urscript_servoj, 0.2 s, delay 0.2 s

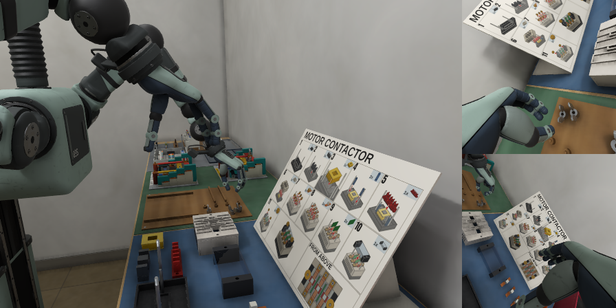R joints 170 74 59 130 84 -23 -49, 368 -297 303, -1 0 -100, 95 30 0, 81, tips 13 -10 103, 18 89 104, 3 90 105, -11 90 102. L joints 136 -10 -4 113 -22 14 -17, 515 113 73, 0 0 -100, -89 45 0, 17, tips 12 -25 104, 20 -55 105, 6 -54 106, -8 -34 55. Torso joints 742. Base. Camera 367 -780 394, 16 96 -23, 98 -17 -4
servoj([2.9653, 1.2967, 1.0363, 2.2637, 1.4627, -0.3957, -0.8588]) # right
rq_move(0) # right
set_thumb([0.013, -0.010, 0.103]) # right
set_index([0.018, 0.089, 0.104]) # right
set_middle([0.003, 0.090, 0.105]) # right
set_ring([-0.011, 0.090, 0.102]) # right
servoj([2.3664, -0.1762, -0.0673, 1.9793, -0.3837, 0.2430, -0.3025]) # left
rq_move(200) # left
set_thumb([0.012, -0.025, 0.104]) # left
set_index([0.020, -0.055, 0.105]) # left
set_middle([0.006, -0.054, 0.106]) # left
set_ring([-0.008, -0.034, 0.055]) # left
set_torso([0.742])
set_base([0.000, 0.000, 0.0000])

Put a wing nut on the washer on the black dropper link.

servoj([2.9661, 1.2997, 1.0366, 2.2668, 1.4632, -0.3953, -0.8579]) # right
servoj([2.2732, -0.1838, 0.0513, 1.8973, -0.2002, 0.2759, -0.1813]) # left
set_thumb([0.012, -0.024, 0.104]) # left
set_index([0.020, -0.054, 0.105]) # left
set_torso([0.743])
set_base([0.000, 0.000, -0.0001])
